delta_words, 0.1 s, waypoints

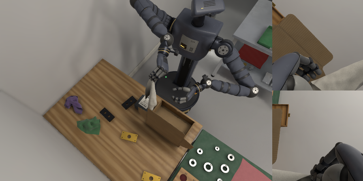R 57 868 498, -61 63 -47, 35 -32 -88, 0, tips 14 42 125, 20 50 125, 4 47 126, -13 47 121, -27 49 110. L 192 1054 496, -98 9 17, 17 0 98, 40, tips 15 -19 124, 21 -74 126, 4 -74 125, -12 -74 122, -28 -77 109. Base. Camera 1386, -4 89 44, 100 5 0

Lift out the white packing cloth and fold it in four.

R right 2 up 2 tipnear 8 cw 3 tipright 6 open 1t503518493i499488496m501496497r500500500l500500500 L right 1 up 1 open 1t500500500m500500500l500500500
